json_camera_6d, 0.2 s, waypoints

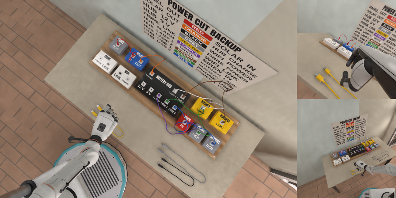R -245 90 1194, 0 -20 98, 45 -87 -18, 10, tips 25 45 154, 25 89 157, 9 62 105, -14 57 94, -30 56 84. Base. Camera 1277, 0 -15 -99
{"arm": {"position": [-0.245, 0.090, 1.194], "rotation": [-0.893, -0.442, -0.088, 0.451, -0.875, -0.178], "gripper": 0.010, "thumb": [0.025, 0.045, 0.154], "index": [0.025, 0.089, 0.157], "middle": [0.009, 0.062, 0.105], "ring": [-0.014, 0.057, 0.094], "little": [-0.030, 0.056, 0.084]}, "base": [0.000, 0.000, 0.000]}

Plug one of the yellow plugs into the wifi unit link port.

{"arm": {"position": [-0.275, 0.093, 1.214], "rotation": [-0.833, -0.526, -0.175, 0.545, -0.833, -0.091], "gripper": 0.010, "thumb": [0.025, 0.045, 0.154], "index": [0.024, 0.089, 0.156], "middle": [0.009, 0.062, 0.105], "ring": [-0.014, 0.058, 0.093], "little": [-0.030, 0.056, 0.084]}, "base": [0.000, 0.000, 0.000]}
